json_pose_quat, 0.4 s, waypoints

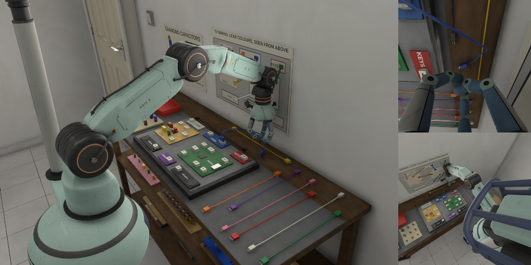R 650 48 81, -3 -3 -100, 87 -49 -1, 13, tips 0 -11 138, -12 -7 123, -17 10 147. Base. Camera -118 -802 758, 43 76 -49, 84 -53 -8
{"arm": {"position": [0.650, 0.048, 0.081], "rotation": [0.006, 0.863, 0.504, -0.022], "gripper": 0.013, "thumb": [0.000, -0.011, 0.138], "index": [-0.012, -0.007, 0.123], "middle": [-0.017, 0.010, 0.147]}, "base": [0.000, 0.000, 0.000]}

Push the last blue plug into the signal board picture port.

{"arm": {"position": [0.653, 0.049, 0.063], "rotation": [0.000, 0.875, 0.483, -0.020], "thumb": [0.000, -0.012, 0.139]}}
